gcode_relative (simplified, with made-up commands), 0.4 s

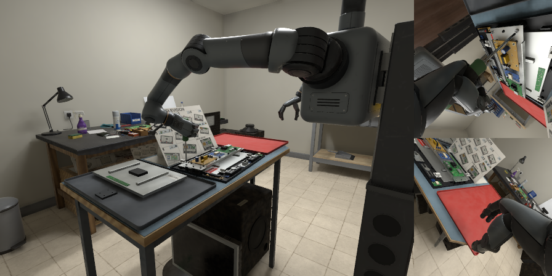R 470 -516 184, 0 0 -100, 84 54 0, 63, tips 16 7 123, 27 86 125, 6 86 125, -16 86 121. L 598 138 179, 20 -96 -21, 92 11 38, 0, tips 23 -35 94, 25 -41 68, 6 -39 66, -13 -37 59. Base. Camera -165 803 370, 70 -68 -22, -70 -72 -1

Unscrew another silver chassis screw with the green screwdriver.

T1 G91 G1 X0.0 Y0.0 Z0.0 A0.0 B0.0 C0.0 S62.0
T2 G91 G1 X-5.7 Y-0.1 Z0.2 A0.0 B0.1 C-5.0 S0.0
